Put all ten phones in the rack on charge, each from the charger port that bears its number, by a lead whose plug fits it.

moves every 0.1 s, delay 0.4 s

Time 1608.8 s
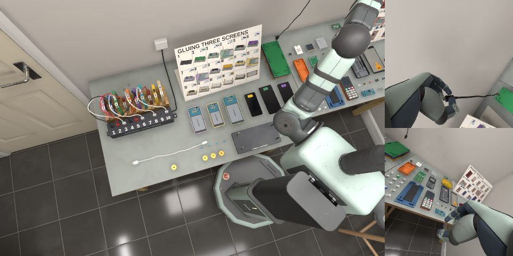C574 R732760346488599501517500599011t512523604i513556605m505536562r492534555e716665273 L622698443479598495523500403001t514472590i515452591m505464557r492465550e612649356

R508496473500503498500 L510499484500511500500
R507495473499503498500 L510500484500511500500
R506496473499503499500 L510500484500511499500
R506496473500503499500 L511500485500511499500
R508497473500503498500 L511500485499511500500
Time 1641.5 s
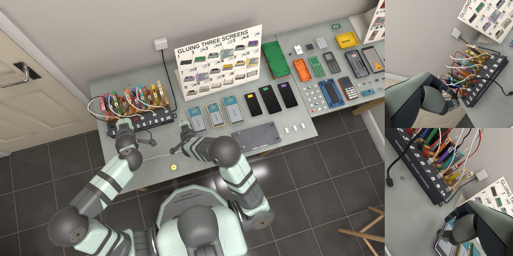C574 R496790328508600503467500594011t512523604i513556605m505536562r492534555e529681285 L445738314486599496527500404004t512473604i513449606m506462553r492464547e430667234

R480508492501501498500e487519506 L485498494
R482506494501501498500e490518506 L487498495
R486505495 L491498496
R491504496e494512503 L494499497
R496501497500501500500
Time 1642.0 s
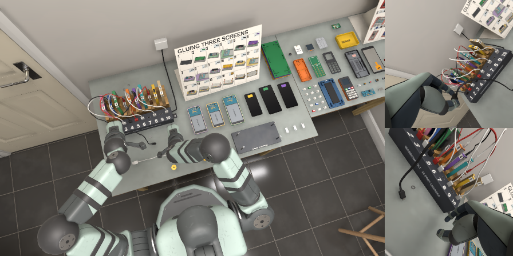C574 R485794324511599504470500595011t512523604i513556605m505536562r492534555e523689289 L436738311486599496527500404004t512473604i513449606m506462553r492464547e424669229

hold
R501500499500500500500
R501500499
hold
hold
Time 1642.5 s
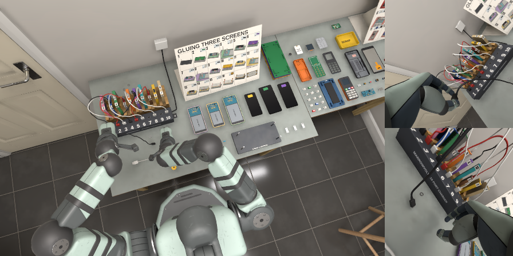C574 R478797322514599504472500596011t512523604i513556605m505536562r492534555e519696290 L431737309486599496527500404004t512473604i513449606m506462553r492464547e421670227

hold
hold
hold
L502498500
L504497501
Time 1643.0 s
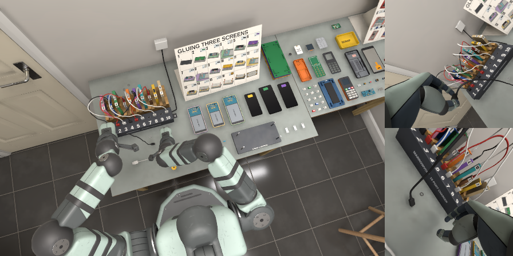C574 R478797322514599504471500596011t512523604i513556605m505536562r492534555e519696290 L431737309486599496528500404004t512473604i513449606m506462553r492464547e421670227

L506496501
L507496501
L508496501
R501499499 L509496502
L509496502
L508496501
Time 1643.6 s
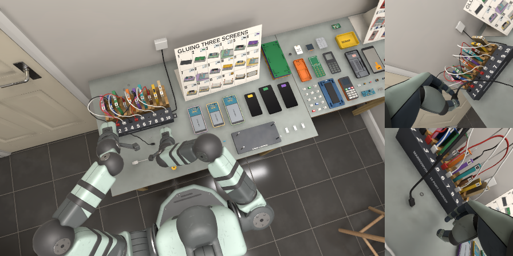C574 R478797322514599504471500596011t512523604i513556605m505536562r492534555e519696290 L432736310486599496528500404004t512473604i513449606m506462553r492464547e422669227

L506496500
L505497500
hold
hold
hold
